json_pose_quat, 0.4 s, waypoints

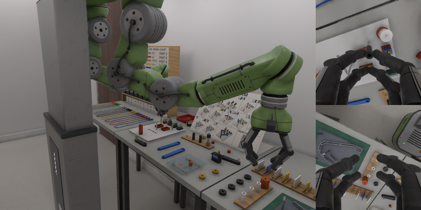R 236 -549 196, 0 0 -100, -45 89 0, 30, tips 18 -23 146, 18 23 147, -18 23 147, -18 -23 147. L 490 213 103, 0 0 -100, 94 -33 0, 9, tips 18 14 146, 18 -11 146, -18 -4 147, -18 7 147. Base. Camera -312 -790 480, 59 77 -25, 80 -60 2
{"right": {"position": [0.236, -0.549, 0.196], "rotation": [0.001, -0.232, 0.973, -0.001], "gripper": 0.030, "thumb": [0.018, -0.023, 0.146], "index": [0.018, 0.023, 0.147], "middle": [-0.018, 0.023, 0.147], "ring": [-0.018, -0.023, 0.147]}, "left": {"position": [0.490, 0.213, 0.103], "rotation": [0.001, 0.815, 0.579, 0.000], "gripper": 0.009, "thumb": [0.018, 0.014, 0.146], "index": [0.018, -0.011, 0.146], "middle": [-0.018, -0.004, 0.147], "ring": [-0.018, 0.007, 0.147]}, "base": [0.000, 0.000, 0.000]}

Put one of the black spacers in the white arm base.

{"left": {"position": [0.490, 0.213, 0.095], "gripper": 0.000, "thumb": [0.018, 0.009, 0.144], "index": [0.018, -0.002, 0.143], "middle": [-0.018, 0.007, 0.142], "ring": [-0.018, -0.003, 0.142]}}
